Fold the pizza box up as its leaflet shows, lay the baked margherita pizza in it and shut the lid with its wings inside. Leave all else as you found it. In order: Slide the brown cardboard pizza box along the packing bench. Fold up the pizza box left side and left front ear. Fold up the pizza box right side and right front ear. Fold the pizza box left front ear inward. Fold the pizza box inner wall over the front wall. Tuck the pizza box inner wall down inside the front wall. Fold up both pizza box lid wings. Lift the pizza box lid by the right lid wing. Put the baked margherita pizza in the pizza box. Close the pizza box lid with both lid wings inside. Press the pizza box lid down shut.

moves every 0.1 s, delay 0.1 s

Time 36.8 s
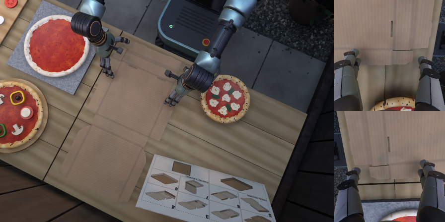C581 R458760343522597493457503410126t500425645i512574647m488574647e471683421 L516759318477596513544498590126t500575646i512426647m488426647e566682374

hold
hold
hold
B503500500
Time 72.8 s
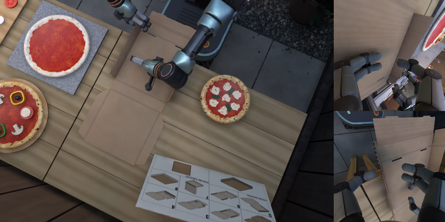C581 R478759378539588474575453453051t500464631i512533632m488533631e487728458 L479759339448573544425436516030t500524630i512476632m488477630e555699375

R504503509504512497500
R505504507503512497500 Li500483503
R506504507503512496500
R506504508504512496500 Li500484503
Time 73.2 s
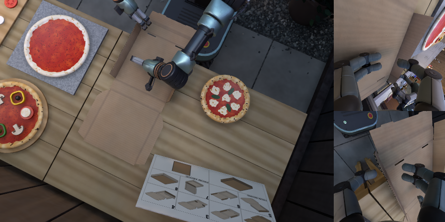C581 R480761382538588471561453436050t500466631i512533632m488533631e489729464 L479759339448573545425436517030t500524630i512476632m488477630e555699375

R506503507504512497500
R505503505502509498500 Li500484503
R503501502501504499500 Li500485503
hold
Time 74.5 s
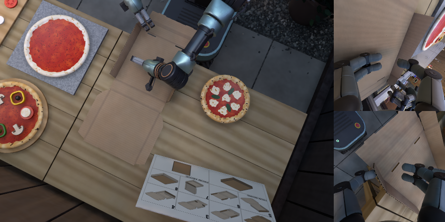C581 R486760381538585465533452419050t500466631i512533632m488533631e496729468 L479759339448573545425436517029t500524630i512478630m488477630e555699375

R504498489502511494500
R503498488501511494500
R502498488501511494500
R500498487502511494500 Li500486505
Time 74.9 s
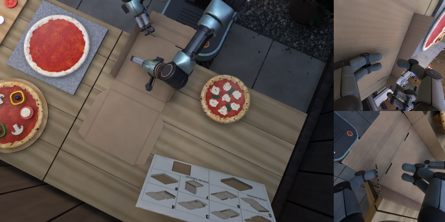C581 R488759377540583461517452414050t500466631i512533632m488533631e498729467 L479759339448573545425436517029t500524630i512478630m488477630e555699375

R498499488502510494500
R497499488501510493500
R495500488502510493500
R493500487502509494500
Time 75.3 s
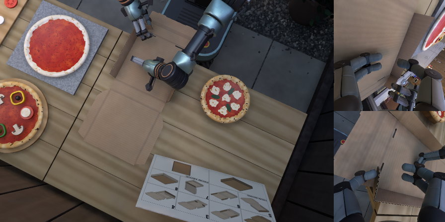C581 R488758370541580456496454411050t500466631i512533632m488533631e496729465 L479759339448573545425436517029t500524630i512478631m488477630e555699375

R492501488501508494500
R492501489501506496500
R492500490t500501499 Li500485504
R494500493
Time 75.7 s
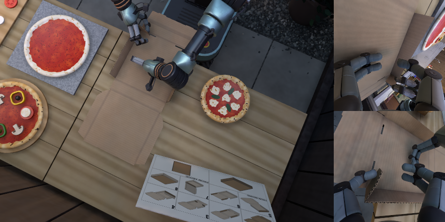C581 R485758366543577453482457412050t500466631i512533632m488533631e491729462 L479759339448573545425436517029t500524630i512478631m488477630e555699375

R497500497
hold
hold
R497499498
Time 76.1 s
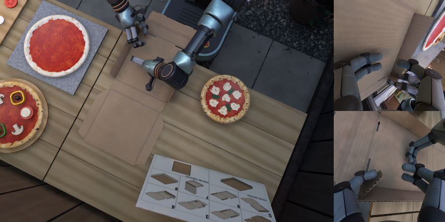C581 R483758363542577453481457412049t500466630i512533632m488533631e489729461 L479759339448573545425436517029t500524630i512478631m488477630e555699375

R495498498
R501497506t500500501
R509496514
R511498518
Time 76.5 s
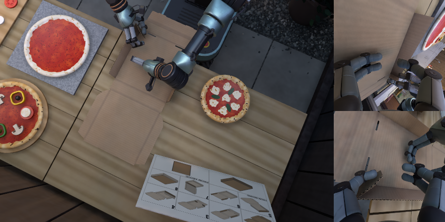C581 R482758364542577453481457412049t500466630i512533632m488533631e489729461 L479759339448573545425436516029t500524630i512478631m488477630e555699375

R507500518
R503502519
R500503518
R499502511
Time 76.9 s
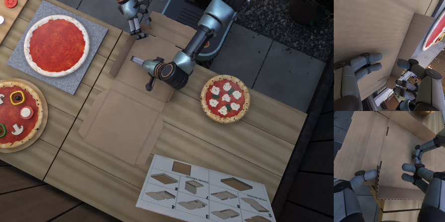C581 R485757372542578453481457412050t500466631i512533632m488533631e492730469 L479759339448573545425436517029t500524630i512478631m488477630e555699375

hold
R500500500
hold
R500499500 L504508506503500502500t500504500i500480503m500496500
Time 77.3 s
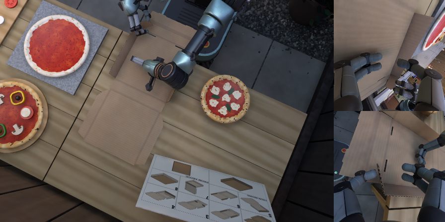C581 R485758375542577453481457412050t500466631i512533632m488533631e492730472 L479759339448573545425436517029t500524630i512478631m488477630e555699375

R499495502499498501500 L507496505501502504500t500510502i500472503m500490502
R498490504499495501500 L511483504498504505500t500509501i500470502
R498488506499494502500 L514474502496505506500i500476501
R498485507499494503500 L515475502493507507500i500497499
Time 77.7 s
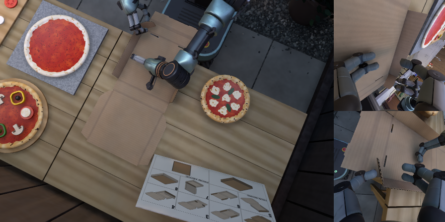C581 R484756376543577454484456411050t500466631i512533632m488533631e491730473 L481756339447572545427434520051t500532631i512458634m488470632e557704379

R498485506499493503500 L517486503490509507500t500501500i500513499m500499500
R498488504498491502500 L518494502488511506500i500516498
R499492501498491502500 L518497501487511505500i500512499
R500495497498492501500 L517498502486511505500i500506499
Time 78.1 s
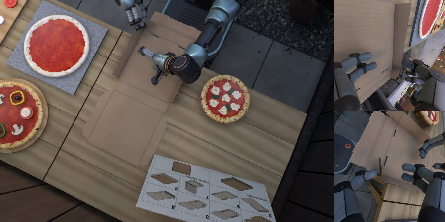C581 R483751378544578457494454411050t500466631i512533632m488533631e487730472 L487749340445573542436432536054t500534631i512458633m488467632e562711385

R501496495498491501500 L518499502486512506500t500501501
R501497492498491500500 L518498502486511506500t500500501
R502497487498491500500 L519498502485511505500
R502498484498491500500 L519499503486511505500
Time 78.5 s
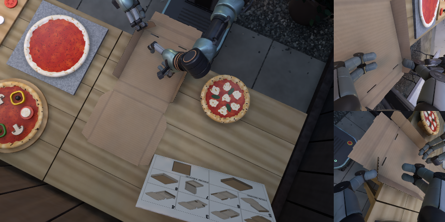C581 R483749376550578461508451413050t500466631i512533632m488533631e484729467 L496749341445577534452438562050t500534631i512467632m488467632e566716390

R502498482498491500500 L519499503486511505500t500500499
R502498480497491501500 L519499503485512505500
R503498478497491501500 L519499503485512505500
R503498478498492500500 L519500504486511505500
